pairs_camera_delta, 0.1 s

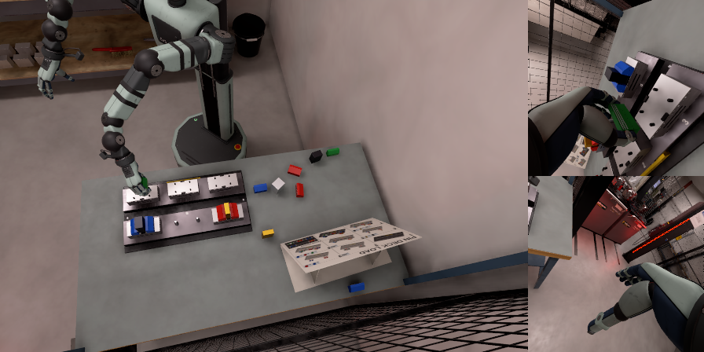R -740 -322 1129, -8 41 91, -56 73 -38, 81, tips 13 -10 103, 18 89 104, 3 90 105, -11 90 102. L -452 34 1159, 26 34 90, -19 -90 39, 50, tips 13 -9 105, 18 -71 106, 3 -72 105, -11 -65 102. Base. Camera 2129, 8 -41 -91

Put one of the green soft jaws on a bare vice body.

R: position x=+0 y=+1 z=+0 | L: position x=+0 y=+12 z=+23 rotation rx=+0.0 ry=-0.1 rz=-0.2 grip=-15 thumb thumb_x=+2 thumb_y=-27 thumb_z=-5 index index_x=-1 index_y=+18 index_z=-2 middle middle_x=+1 middle_y=+11 middle_z=-2 ring ring_x=+0 ring_y=+0 ring_z=+0 | base forward=+0 left=+0 turn_left=+0.0
